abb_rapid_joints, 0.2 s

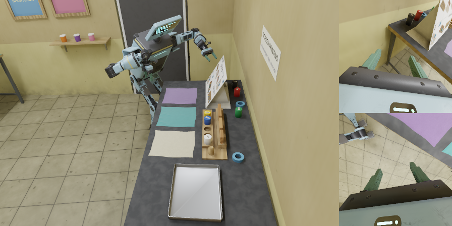R joints 131 72 -72 126 108 -109 -24, 388 -335 166, 0 1 -100, 99 -16 0, 76. L joints 134 91 -103 135 -135 41 53, 523 358 122, 85 -18 -50, -20 -98 0, 76. Torso joints 305. Base. Camera 1912 -1445 1112, -62 53 -58, 69 72 -9
T_ROB_R: MoveAbsJ [131.3,72.2,-71.9,125.5,107.7,-108.7,-23.8], vmax, fine, tool0;
T_ROB_R: g_MoveTo 75.8;
T_ROB_L: MoveAbsJ [133.5,91.2,-102.6,134.5,-135.4,41.2,52.7], vmax, fine, tool0;
T_ROB_L: g_MoveTo 75.8;
Set_torso [304.8];
Set_base [0.0,0.0,0.0];

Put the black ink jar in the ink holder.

T_ROB_R: MoveAbsJ [131.3,72.1,-71.9,125.5,107.7,-108.7,-23.7], vmax, fine, tool0;
T_ROB_L: MoveAbsJ [133.5,91.3,-102.6,134.4,-135.4,41.0,52.6], vmax, fine, tool0;
Set_base [12.3,27.0,-3.1];
